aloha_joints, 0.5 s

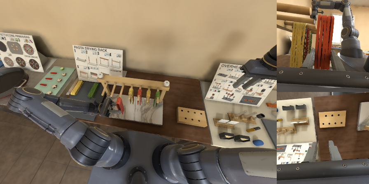R joints 64 7 57 81 -25 92 -9, 385 -399 372, 0 0 -100, 0 100 0, 30. L joints 66 59 24 117 34 82 20, 284 163 165, 0 -95 31, -100 0 0, 37. Torso joints 530. Base. Camera 42 11 731, 55 9 -83, 16 -99 0
[1.156, 1.022, 0.421, 2.051, 0.589, 1.423, 0.355, 0.34, 1.114, 0.116, 0.987, 1.417, -0.440, 1.611, -0.162, 0.27, 0.530, 0.000, 0.000, 0.000]

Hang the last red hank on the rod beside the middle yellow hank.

[1.131, 1.037, 0.451, 1.994, 0.606, 1.435, 0.406, 0.30, 1.113, 0.116, 0.987, 1.413, -0.440, 1.616, -0.162, 0.27, 0.528, 0.000, 0.000, 0.000]
